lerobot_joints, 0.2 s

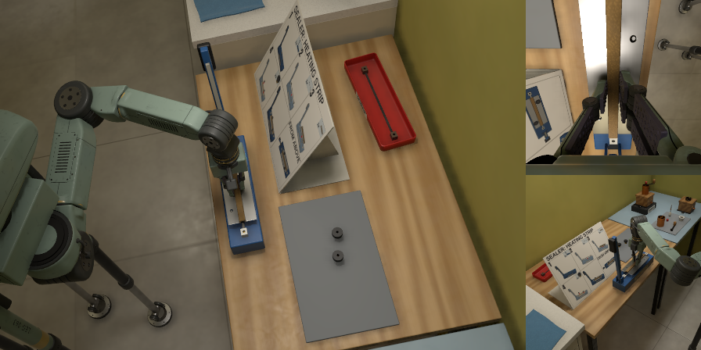R joints -105 101 80 116 75 94 56, 526 304 95, 0 0 -100, -93 -37 0, 15. Torso joints 615. Base. Camera 883 -335 1351, -20 46 -86, 97 21 -12
{"j1.pos": -105.0, "j2.pos": 101.4, "j3.pos": 80.4, "j4.pos": 116.0, "j5.pos": 75.3, "j6.pos": 93.5, "j7.pos": 55.7, "grip.pos": 13, "t1.pos": 615.3, "forward.pos": 0.0, "left.pos": 0.0, "turn_left.pos": 0.0}

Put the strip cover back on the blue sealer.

{"j1.pos": -105.1, "j2.pos": 101.2, "j3.pos": 80.6, "j4.pos": 116.2, "j5.pos": 75.6, "j6.pos": 93.3, "j7.pos": 55.6, "grip.pos": 0, "t1.pos": 615.3, "forward.pos": 0.0, "left.pos": 0.0, "turn_left.pos": 0.0}
